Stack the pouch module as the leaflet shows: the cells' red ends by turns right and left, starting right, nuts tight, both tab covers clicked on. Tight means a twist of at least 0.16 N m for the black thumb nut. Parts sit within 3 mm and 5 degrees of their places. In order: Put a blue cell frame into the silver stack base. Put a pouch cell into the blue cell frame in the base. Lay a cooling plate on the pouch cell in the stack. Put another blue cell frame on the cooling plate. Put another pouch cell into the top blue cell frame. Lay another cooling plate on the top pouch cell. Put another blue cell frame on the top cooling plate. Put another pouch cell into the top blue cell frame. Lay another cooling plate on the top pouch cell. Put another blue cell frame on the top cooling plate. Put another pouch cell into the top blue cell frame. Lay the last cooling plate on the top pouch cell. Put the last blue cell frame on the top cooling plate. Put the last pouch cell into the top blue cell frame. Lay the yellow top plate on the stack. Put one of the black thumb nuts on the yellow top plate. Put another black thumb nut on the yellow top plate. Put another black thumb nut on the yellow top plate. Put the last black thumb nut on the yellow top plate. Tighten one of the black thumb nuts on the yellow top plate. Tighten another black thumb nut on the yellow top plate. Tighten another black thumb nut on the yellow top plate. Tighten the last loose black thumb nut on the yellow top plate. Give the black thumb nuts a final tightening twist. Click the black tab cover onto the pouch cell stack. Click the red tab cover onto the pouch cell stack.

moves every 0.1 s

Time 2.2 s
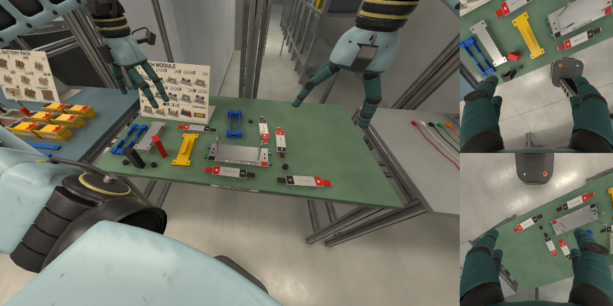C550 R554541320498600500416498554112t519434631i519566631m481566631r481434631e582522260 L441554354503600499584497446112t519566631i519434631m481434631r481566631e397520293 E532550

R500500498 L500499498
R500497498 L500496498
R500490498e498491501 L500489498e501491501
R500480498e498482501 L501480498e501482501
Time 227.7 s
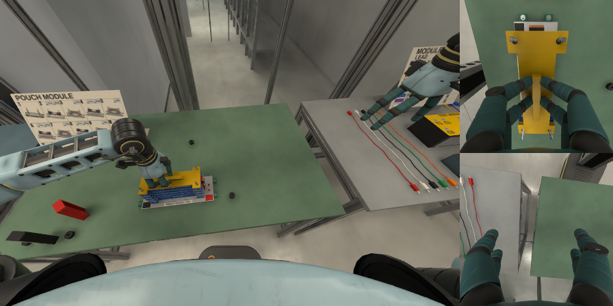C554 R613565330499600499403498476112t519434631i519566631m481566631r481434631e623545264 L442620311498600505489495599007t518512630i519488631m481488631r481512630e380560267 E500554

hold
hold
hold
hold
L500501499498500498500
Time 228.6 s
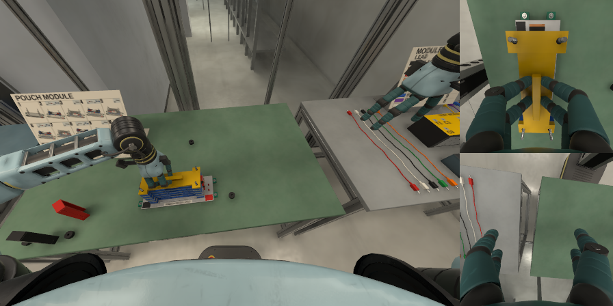C554 R612566331498600499403498476112t519434631i519566631m481566631r481434631e623545264 L442620312501600501489499599011t518514630i519486631m481487631r481514631e380560267 E500554

L500500499t500505500i500495500m500495500r500505500
Lt500507500i500492500m500492500r500507500
Li500494500m500494500
Lt500503501r500503500
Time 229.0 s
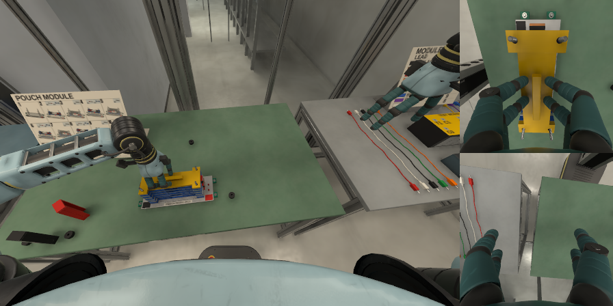C554 R612566331498600499403498476112t519434631i519566631m481566631r481434631e623545264 L442620312501600501489499599024t518520630i519480631m481480631r481520631e380561267 E500554

L499498499r500502500
L499490499
L499480500
L499473500
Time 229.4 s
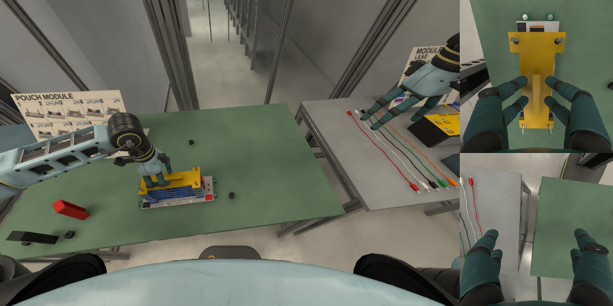C554 R612566331498600499403498476112t519434631i519566631m481566631r481434631e623545264 L441617312501600501489499599026t518521631i519479631m481479631r481521631e380560267 E500554

L500473499
L500481498
hold
hold
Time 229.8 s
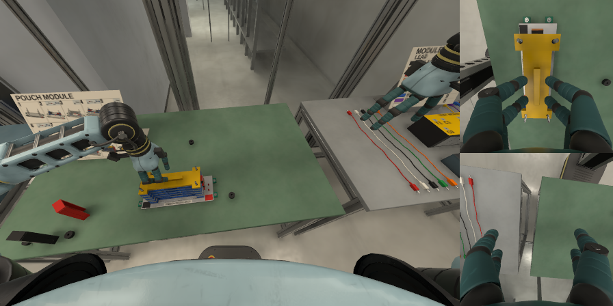C554 R612566331498600499403498476112t519434631i519566631m481566631r481434631e623545264 L442611312501600501489499599026t518521631i519479631m481479631r481521631e380558268 E500554

hold
hold
B501500500
B508501500
B520503500
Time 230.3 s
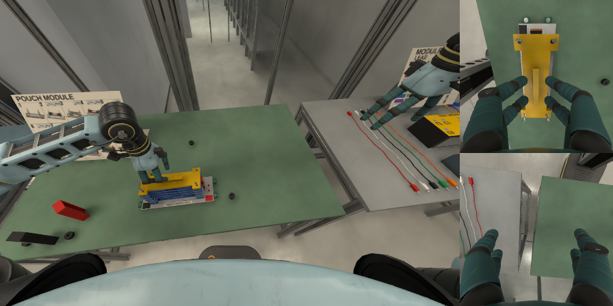C554 R612565331498600499403498476112t519434631i519566631m481566631r481434631e623546265 L441610313501600501489499599026t518521631i519479631m481479631r481521631e380558268 E500554

B532504500
L499502505499500500500 B537504500
L499501504 B534504500
B524503500
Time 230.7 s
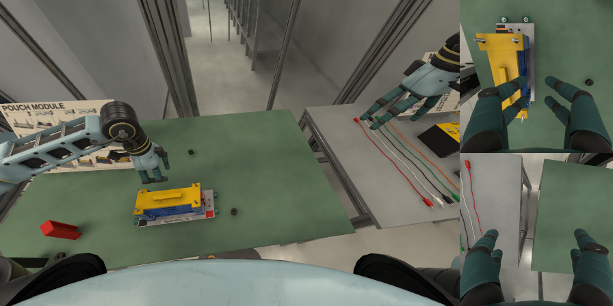C555 R612566330498600498403498476112t519434631i519566631m481566631r481434631e623545260 L442611311501600500489500599026t518521631i519479631m481479631r481521631e380558264 E500554

L500497493
hold
hold
hold
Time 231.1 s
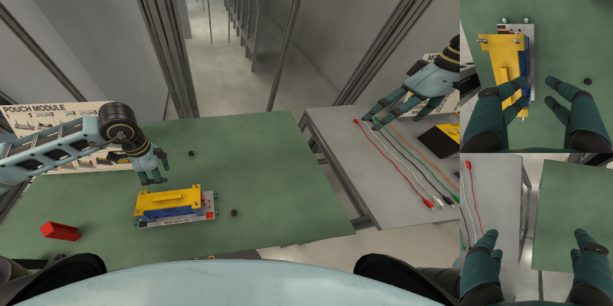C554 R613565330498600500403498477112t519434631i519566631m481566631r481434631e623545265 L442610312501600501489499599026t518521631i519479631m481479631r481521631e379558269 E500554

hold
hold
hold
hold
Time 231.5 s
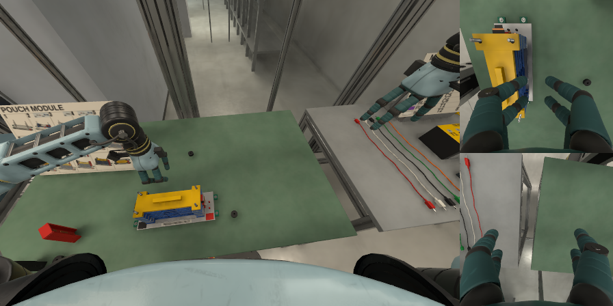C555 R612566330498600498403498476112t519434631i519566631m481566631r481434631e623545263 L442611311501600500489500599026t518521631i519479631m481479631r481522631e380558267 E500554

hold
hold
hold
L500501502t500499500i500501500m500501500r500499500
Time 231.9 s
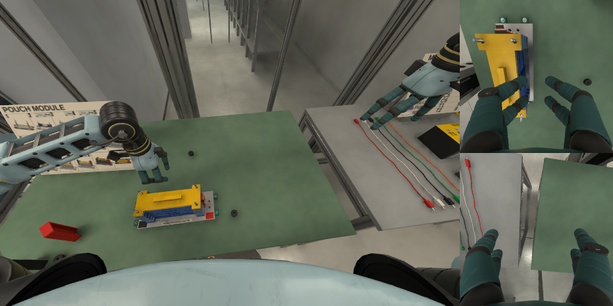C554 R612566331498600499403498476112t519434631i519566631m481566631r481434631e623545264 L442611312501600501489500599026t518521631i519479631m481479631r481521631e380558268 E500554

L501505510t500497499i500504499m500504499r500496499
L503510519t500492498i500512497m500512497r500488497
L505514529t500497499i500505499m500505499r500495499
L507517535t500502501i500498501m500498501r500502501
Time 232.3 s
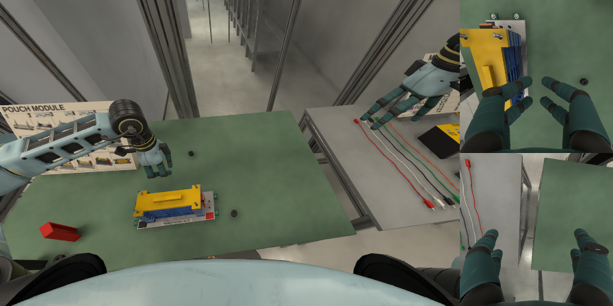C554 R612565331498600499403498476112t519434631i519566631m481566631r481434631e623545264 L443614319501600500489500599013t518516630i519486630m481486630r481514629e382560272 E500554

L508518537501500501500r500505502
L508519536
L507518533
L505517532
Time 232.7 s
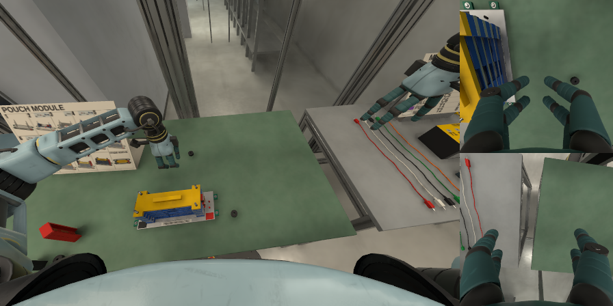C554 R612566330498600499403498476112t519434631i519566631m481566631r481434631e623545264 L445620330500600500489500599022t518519631i519481631m481482631r481519631e388564279 E500554

L504516532502500500500
L504515532
L505516533
L506517534502500501500
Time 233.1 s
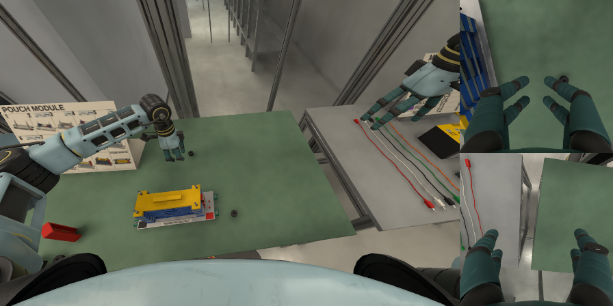C554 R612566330499600499403498476112t519434631i519566631m481566631r481434631e623545264 L447625341500600501489499599022t518519631i519481631m481481631r481519631e394566285 E500554

L507517532
L508517531
L508518531
L507520531
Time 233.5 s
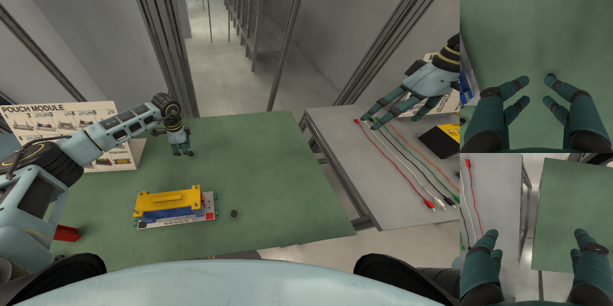C554 R612566330498600499403498476112t519434631i519566631m481566631r481434631e623545264 L450631352499600501489499599022t518519631i519481631m481481631r481519631e403569291 E500554

L506524529
L504526524
L502520515
hold
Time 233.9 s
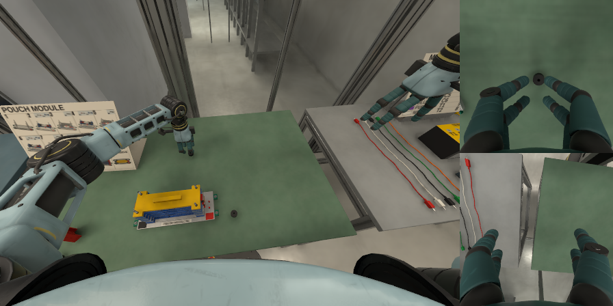C554 R612566330498600499403498476112t519434631i519566631m481566631r481434631e623545263 L451639359499600501489499599022t518519631i519481631m481481631r481519631e411571295 E500554

hold
L499501500
hold
hold
hold
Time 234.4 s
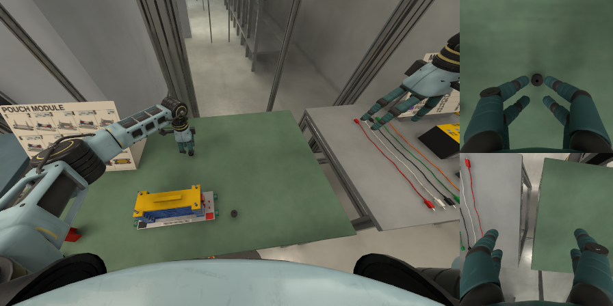C554 R612566330498600499403498476112t519434631i519566631m481566631r481434631e623545263 L451639360499600502489498599022t518519631i519481631m481481631r481519631e412572296 E500554

L499507500501500500500
L499514500
L499522500
L499525500
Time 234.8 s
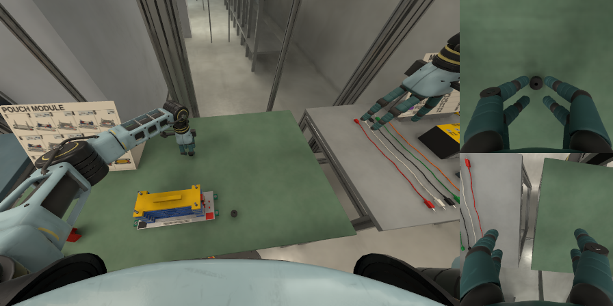C554 R612566330498600499403498476112t519434631i519566631m481566631r481434631e623545263 L451644361499600503489497599022t518519631i519481631m481481631r481519631e413573296 E500554

L499524500
L500519500
L501511499
L500505499
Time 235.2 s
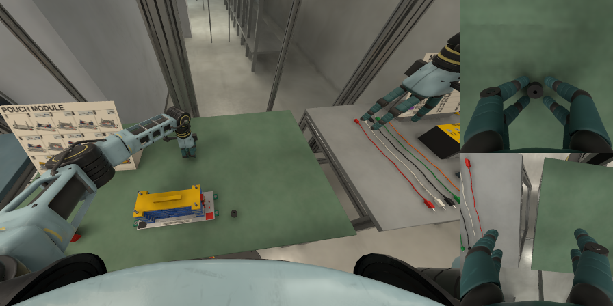C554 R612566330498600499403498476112t519434631i519566631m481566631r481434631e623545263 L451650361499600503489497599022t518519631i519481631m481481631r481519631e415576296 E500554

hold
Lt500495500i500505500m500505500r500494500
hold
Lt500495500i500505500m500505500r500494500
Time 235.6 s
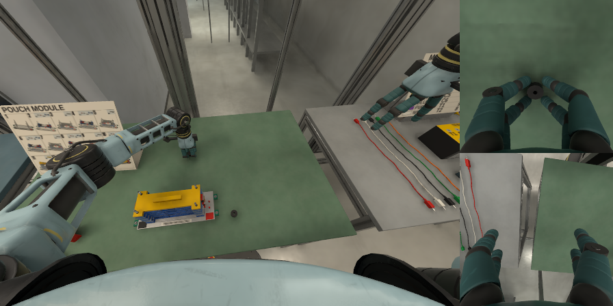C554 R612566330498600499403498476112t519434631i519566631m481566631r481434631e623545263 L451650361499600503489497599014t518515631i519485631m481485631r481514631e415576296 E500554

Lt500495500i500505500m500505500r500494500
Lt500495500i500505500m500505500r500494500
Lt500495500i500505500m500505500r500494500
Lt500494500i500505500m500505500r500494500
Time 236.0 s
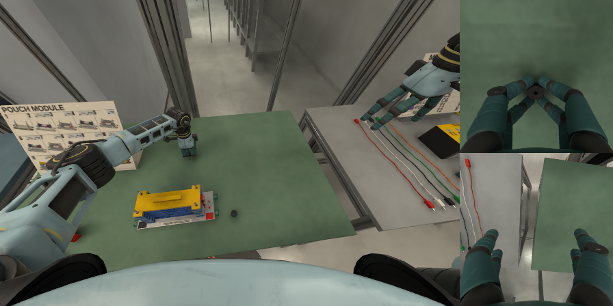C554 R612566330498600499403498476112t519434631i519566631m481566631r481434631e623545263 L451650361499600503489497599003t518509631i519490631m481490631r481508631e415576296 E500554

Lt500494500i500505500m500505500
Lt500497500m500503500r500499500
Lt500497498i500506497m500506497r500493497
Lt500494496i500511494m500511494r500488494
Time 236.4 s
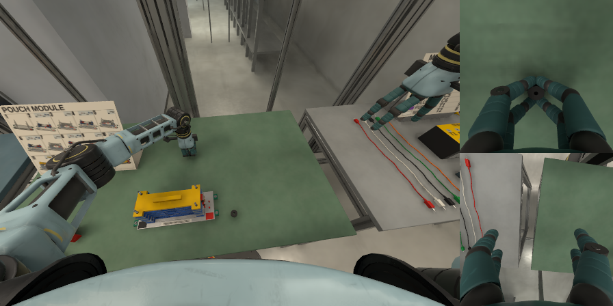C554 R612566330498600499403498476112t519434631i519566631m481566631r481434631e623545263 L451650361499600503489497599000t518506631i519493631m481493631r481506631e415576296 E500554

Li500509495m500510495r500489495
Lt500492497i500512495m500512495r500487494
Lt500492497i500512495
Lm500513494r500487493
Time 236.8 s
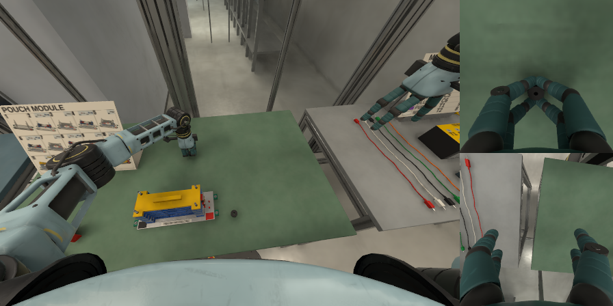C554 R612566330498600499403498476112t519434631i519566631m481566631r481434631e623545263 L451650361499600503489497599000t518505631i519494631m481493631r481505631e415576296 E500554

L499494499t500492496i500513494r500486493
L499485499
L499470499m500514493
L499455499i500514493
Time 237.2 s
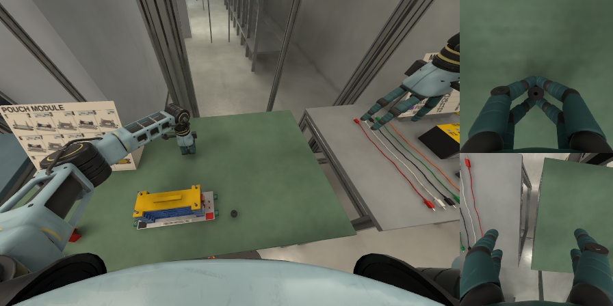C554 R612566330498600499403498476112t519434631i519566631m481566631r481434631e623545263 L451645361499600503489497599000t519505630i519494631m481494631r481505631e414574296 E500554

L500443499t500491496m500515493r500484492
L499438498t500490495i500516492m500517492r500483491
L499442497m500517491
L499453497
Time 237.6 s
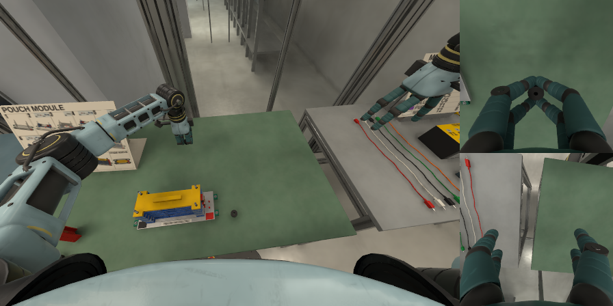C554 R612566330498600499403498476112t519434631i519566631m481566631r481434631e623545263 L451626361499600504489496599000t519505630i519494631m481494631r481505631e410567296 E500554

L499468498
L499482498
hold
hold
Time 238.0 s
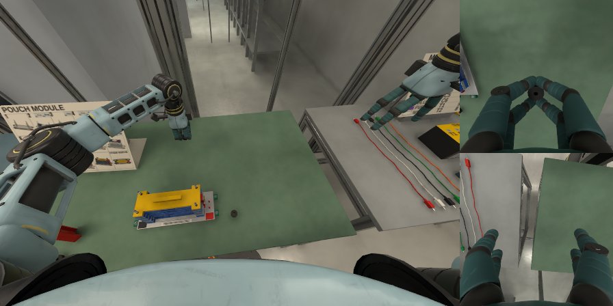C554 R612566330498600499403498476112t519434631i519566631m481566631r481434631e623545263 L451620360499600503489497599000t519505630i519494631m481494631r481505631e409564297 E500554

L499499499
hold
B499500501
B493500510
B483500526
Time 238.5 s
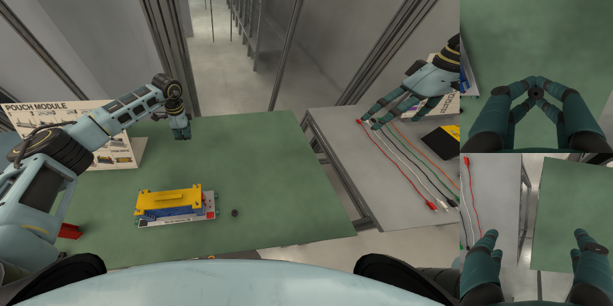C555 R612566330498600498403498476112t519434631i519566631m481566631r481434631e623545262 L451620360499600502489498599000t519505630i519494631m481494631r481505631e409564297 E500554

B472500543
B463499555
B459499562
B460499561
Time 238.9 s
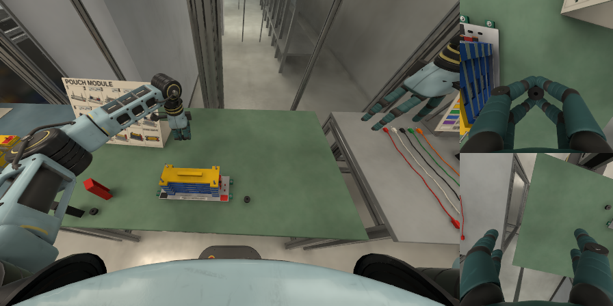C554 R613565330499600499403498476112t519434631i519566631m481566631r481434631e625545263 L451620360499600503489497599000t519505630i519494631m481494631r481505631e411564301 E500554

B465499553
B474499540
B485500523
hold
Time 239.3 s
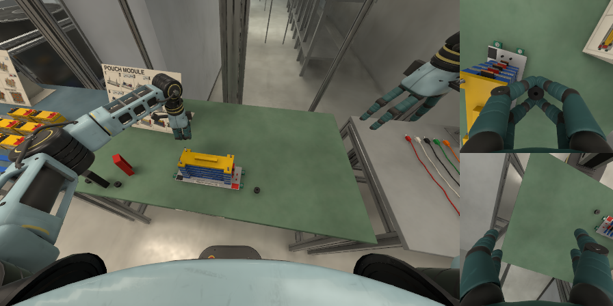C554 R612565331498600499403498476112t519434631i519566631m481566631r481434631e623545265 L451620361499600503489497599000t519505630i519494631m481494631r481505631e410565299 E500554

hold
hold
hold
hold
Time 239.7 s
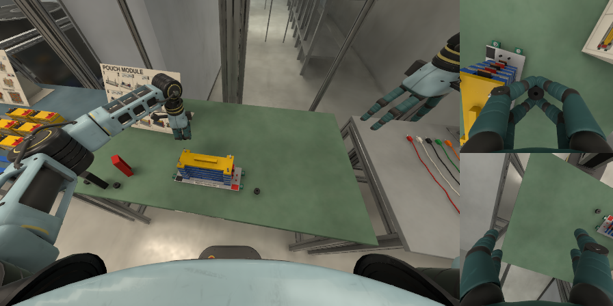C555 R612566330498600499403498476112t519434631i519566631m481566631r481434631e622545263 L451620360499600503489497599000t519505630i519494631m481494631r481505631e409564296 E500554

hold
hold
hold
L499489495
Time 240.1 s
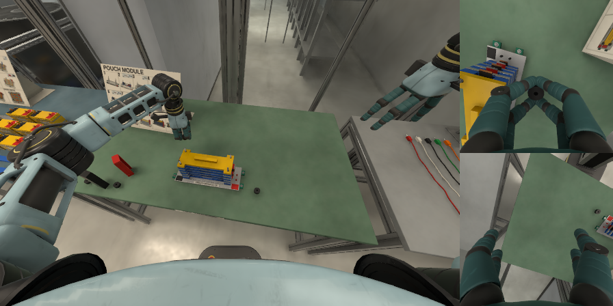C554 R612566330498600499403498476112t519434631i519566631m481566631r481434631e623545263 L451620360499600503489497599000t519505630i519494631m481494631r481505631e409564297 E500554

L500479489
L501474479
L503477471
L505485466
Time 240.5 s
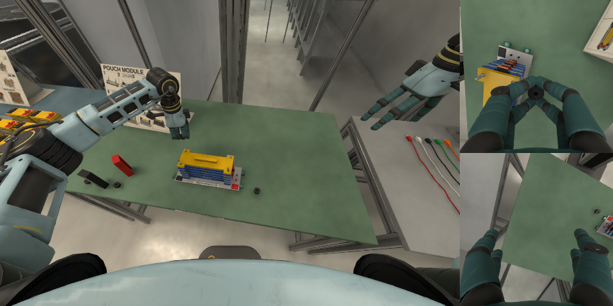C554 R612566330498600499403498476112t519434631i519566631m481566631r481434631e623545263 L452612354499600504489496599000t519505630i519494631m481494631r481505631e405562295 E500554

L506493466499499500500
L505502469
L504507474
L502507483
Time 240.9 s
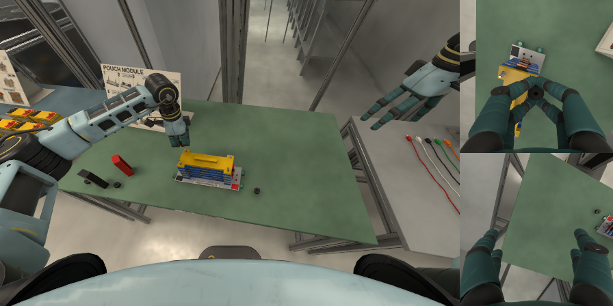C554 R612566330498600499403498476112t519434631i519566631m481566631r481434631e623545264 L454613345499600503488497599000t519505630i519494631m481494631r481505631e400563291 E500554

L501504490
hold
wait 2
L499500499
L500502499
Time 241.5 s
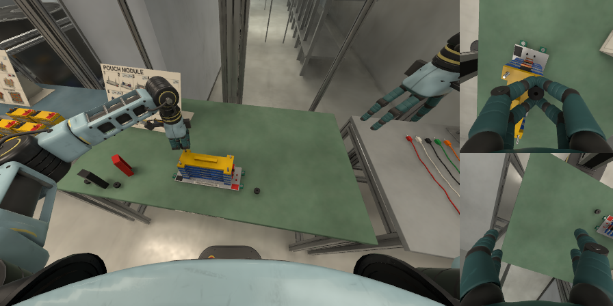C554 R612566330498600499403498476112t519434631i519566631m481566631r481434631e623545264 L454614343499600503488497599000t519505630i519494631m481494631r481505631e399564291 E500554

L500504498
L500505499
L499505499
L499505500
